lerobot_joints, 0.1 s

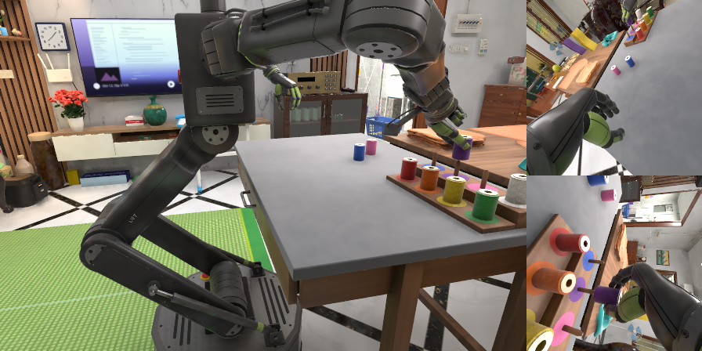R joints 101 62 -118 109 37 -20 0, 572 -250 864, 71 -22 -67, 33 94 3, 30, tips 15 26 125, 24 70 125, 7 71 125, -10 42 57, -22 42 52. L joints 90 112 -91 131 108 -51 -29, 305 356 891, 7 -6 -100, -76 65 -9, 30, tips 15 -25 124, 21 -69 126, 4 -69 125, -12 -69 122, -28 -72 109. Torso joints 317. Base. Camera -14 -855 1041, 16 93 -33, 98 -18 -2
{"right_j1.pos": 100.7, "right_j2.pos": 62.4, "right_j3.pos": -118.3, "right_j4.pos": 109.0, "right_j5.pos": 37.0, "right_j6.pos": -20.4, "right_j7.pos": -0.2, "right_grip.pos": 31, "right_thumb_x.pos": 15.4, "right_thumb_y.pos": 25.7, "right_thumb_z.pos": 124.6, "right_index_x.pos": 23.6, "right_index_y.pos": 69.9, "right_index_z.pos": 124.9, "right_middle_x.pos": 6.6, "right_middle_y.pos": 70.9, "right_middle_z.pos": 125.5, "right_ring_x.pos": -10.3, "right_ring_y.pos": 42.3, "right_ring_z.pos": 57.1, "right_little_x.pos": -21.9, "right_little_y.pos": 41.6, "right_little_z.pos": 51.9, "left_j1.pos": 90.2, "left_j2.pos": 112.3, "left_j3.pos": -90.6, "left_j4.pos": 131.0, "left_j5.pos": 108.2, "left_j6.pos": -51.3, "left_j7.pos": -28.6, "left_grip.pos": 31, "left_thumb_x.pos": 14.8, "left_thumb_y.pos": -24.7, "left_thumb_z.pos": 124.4, "left_index_x.pos": 21.1, "left_index_y.pos": -69.2, "left_index_z.pos": 125.6, "left_middle_x.pos": 3.9, "left_middle_y.pos": -69.3, "left_middle_z.pos": 125.5, "left_ring_x.pos": -12.5, "left_ring_y.pos": -69.4, "left_ring_z.pos": 121.8, "left_little_x.pos": -27.7, "left_little_y.pos": -71.9, "left_little_z.pos": 109.4, "t1.pos": 317.4, "forward.pos": 0.0, "left.pos": 0.0, "turn_left.pos": 0.0}

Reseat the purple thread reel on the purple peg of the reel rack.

{"right_j1.pos": 99.2, "right_j2.pos": 62.6, "right_j3.pos": -117.3, "right_j4.pos": 109.3, "right_j5.pos": 35.4, "right_j6.pos": -20.7, "right_j7.pos": 0.7, "right_grip.pos": 15, "right_thumb_x.pos": 16.0, "right_thumb_y.pos": 33.6, "right_thumb_z.pos": 122.9, "right_index_x.pos": 23.2, "right_index_y.pos": 67.0, "right_index_z.pos": 124.4, "right_middle_x.pos": 6.1, "right_middle_y.pos": 65.5, "right_middle_z.pos": 123.9, "right_ring_x.pos": -10.0, "right_ring_y.pos": 41.7, "right_ring_z.pos": 57.3, "right_little_x.pos": -21.5, "right_little_y.pos": 41.6, "right_little_z.pos": 51.7, "left_j1.pos": 90.2, "left_j2.pos": 112.3, "left_j3.pos": -90.6, "left_j4.pos": 131.0, "left_j5.pos": 108.2, "left_j6.pos": -51.3, "left_j7.pos": -28.6, "left_grip.pos": 31, "left_thumb_x.pos": 15.0, "left_thumb_y.pos": -25.1, "left_thumb_z.pos": 124.2, "left_index_x.pos": 21.1, "left_index_y.pos": -69.5, "left_index_z.pos": 125.6, "left_middle_x.pos": 3.9, "left_middle_y.pos": -68.6, "left_middle_z.pos": 125.3, "left_ring_x.pos": -12.8, "left_ring_y.pos": -68.9, "left_ring_z.pos": 121.7, "left_little_x.pos": -27.7, "left_little_y.pos": -72.1, "left_little_z.pos": 109.4, "t1.pos": 317.4, "forward.pos": 0.1, "left.pos": 0.0, "turn_left.pos": 0.0}
